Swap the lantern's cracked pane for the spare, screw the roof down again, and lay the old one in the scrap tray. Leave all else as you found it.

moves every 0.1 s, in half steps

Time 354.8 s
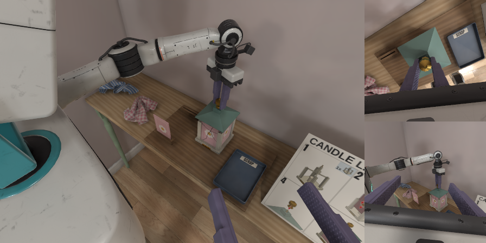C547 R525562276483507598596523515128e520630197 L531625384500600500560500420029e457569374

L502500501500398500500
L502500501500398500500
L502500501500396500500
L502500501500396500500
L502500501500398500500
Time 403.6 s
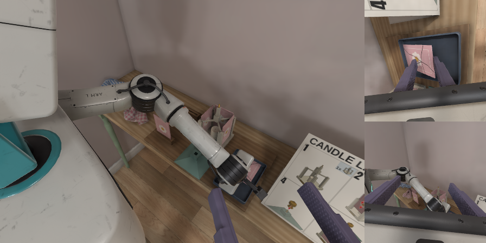C547 R525562276483507598596523515128e520630197 L549668334532586540445551433043e472581350

L484520481
L484506481
L491500488
L498500496
hold
hold
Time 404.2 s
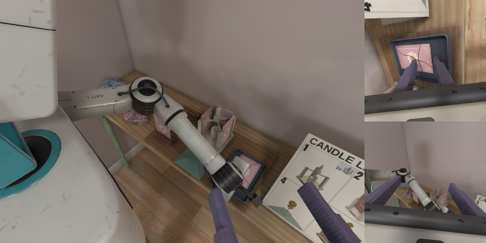C547 R525562276483507598596523515128e520630197 L546670331532587539445550433043e472583350

L498478496497500501500
L494454494496500502500
L488434500495500504500
L480426506493500507503
L463430522490500508500
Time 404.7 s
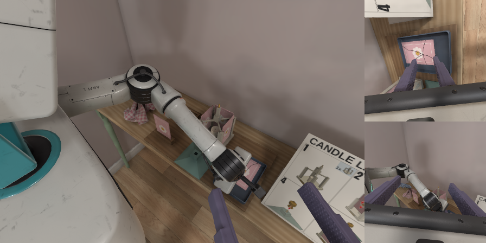C547 R525562276483507598596523515128e520630197 L543657330529589535444546431043e471575355

L444442541489500510496
L433454555489500510500
L424464561489500510494
L421470564488498511500
L422470565488498511488
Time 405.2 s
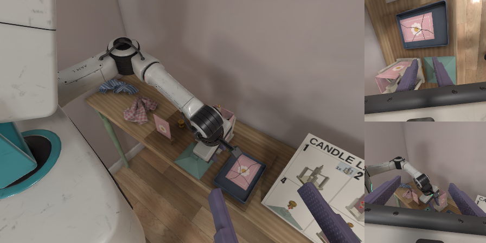C547 R525562276483507598596523515128e520630197 L525645344522594525440534427037e455566376

L422470565488500511500
L422468565488500511500
L421468566490498513500
L419472565490500513496
L421478564488500511500
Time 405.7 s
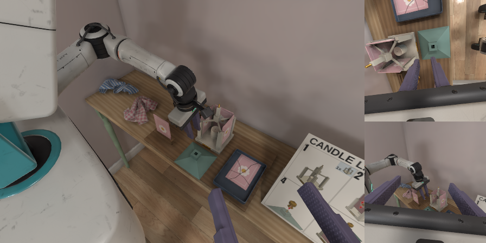C547 R525562276483507598596523515128e520630197 L506636360514598516438521425030e432562392

L419484565488500511500
L418494564488500511500
L417504562488498511500
L421512559489498510500e420506512
L426516555491500511500
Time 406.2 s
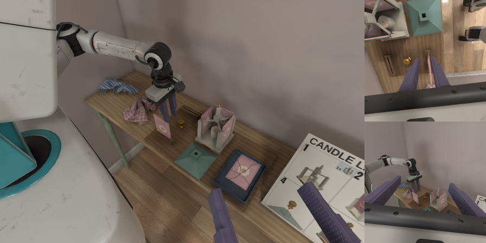C547 R525562276483507598596523515128e520630197 L482635379504600504437506423030e407563398

L443514542493500507500
L462512528494500506500
L480506513
hold
L499500502
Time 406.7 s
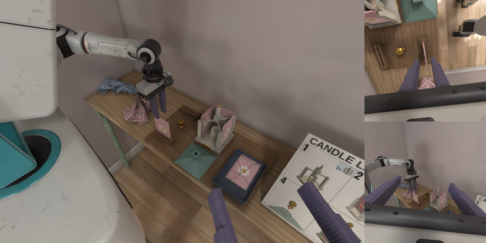C547 R525562276483507598596523515128e520630197 L472637386500600499436499423030e398565399

hold
L502502501500500500495
L502514501
L503528502500500500492
L503536502
L502536501
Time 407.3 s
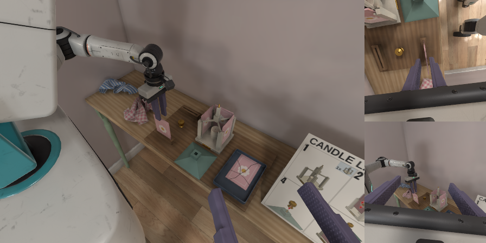C547 R525562276483507598596523515128e520630197 L473642387500600499436499423022e399567399

L502532501
L500526500
L500514500
L500504500500500500503
hold
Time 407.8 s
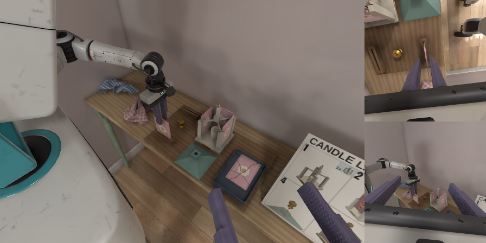C547 R525562276483507598596523515128e520630197 L473648387500600500436499423022e400569399

L500500500500500500478
hold
hold
hold
hold
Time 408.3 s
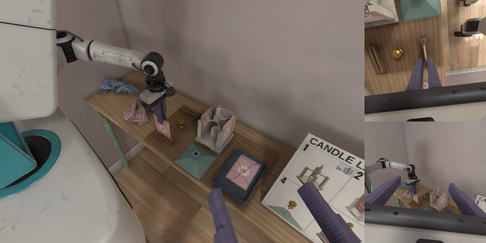C547 R525562276483507598596523515128e520630197 L473648387500600500436499423002e400569399

hold
hold
hold
L500478500
L503452499
L512436496
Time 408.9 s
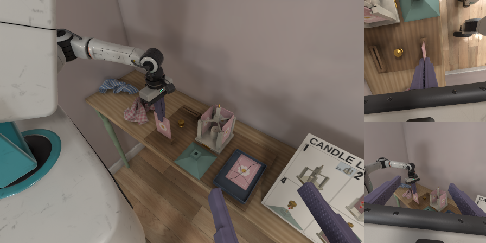C547 R525562276483507598596523515128e520630197 L473645387500600499436499423002e399568399

L525434490e525466497
L549434478
L571434469
L580436465
L580436465
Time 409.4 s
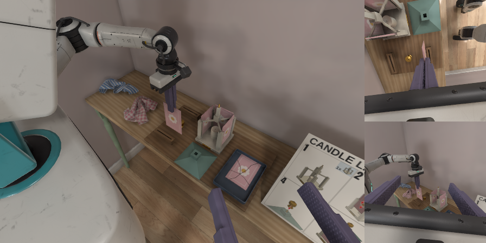C547 R525562276483507598596523515128e520630197 L485627381499600499436499423002e415559397

L580436465501498498500
L582442466
L585458477
L586474487
L582486497
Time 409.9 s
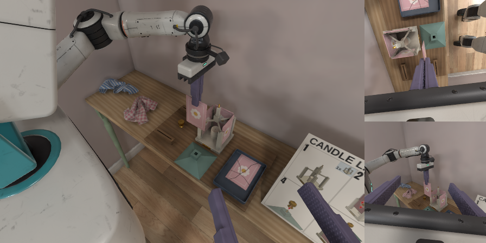C547 R525562276483507598596523515128e520630197 L510612373499600499437499422002e438553387

L576496502
L556508509
L532516513
L514512511
hold
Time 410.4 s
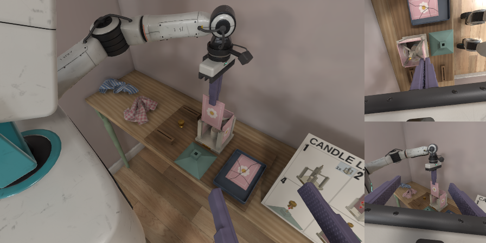C547 R525562276483507598596523515128e520630197 L523613374499600500437499422002e449554380

hold
hold
L499500502
L499504502
L499510502
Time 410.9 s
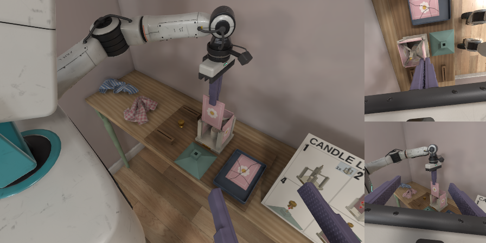C547 R525562276483507598596523515128e520630197 L523614375500600500437500422002e449554380

L500512500
L498510499
L497506498
L498504496
L499506497
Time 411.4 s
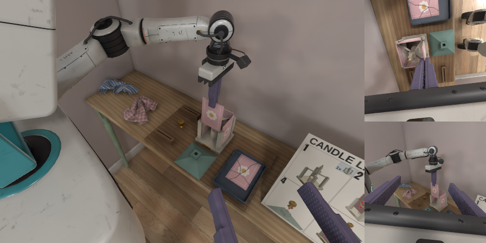C547 R525562276483507598596523515128e520630197 L523616374500600500437500422002e448556380

L500508500
L500510500
L500510500
hold
hold
hold
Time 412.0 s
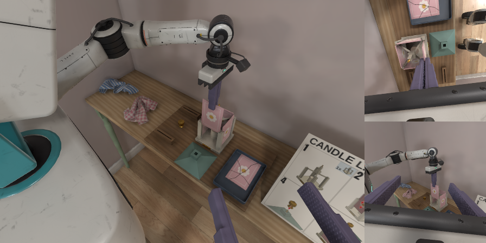C547 R525562276483507598596523515128e520630197 L523618374500600500437500422002e448557381

L500520500
L500542500
L499556502
L499558502
L500562500
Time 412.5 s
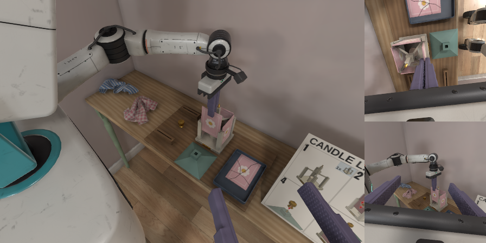C547 R525562276483507598596523515128e520630197 L523629375500600500437500422002e448562382

L499562502
L499554502
L500542500
L500530500
L500522500
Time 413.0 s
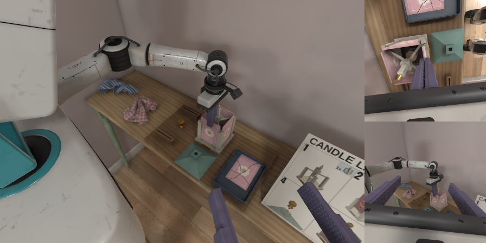C547 R525562276483507598596523515128e520630197 L523643375500600500437500422002e448569383

L500512500e504496498
L500504500500500500522e504492498
L500504500e503500499
L500506500
hold
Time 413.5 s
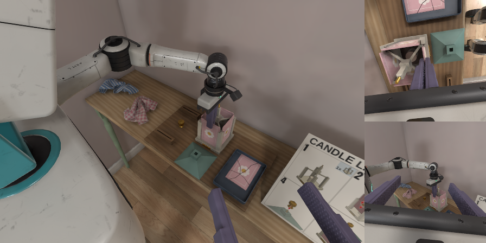C547 R525562276483507598596523515128e520630197 L523644375500600500437500422012e448568382

hold
hold
hold
hold
hold
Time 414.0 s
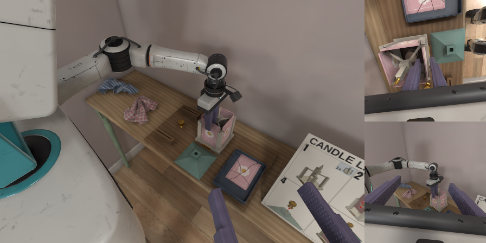C547 R525562276483507598596523515128e520630197 L523645375500600500437500422024e448569383

L501476498
L501454498
L495450492499492497500
L488460485498482496500
L485474479498472496500
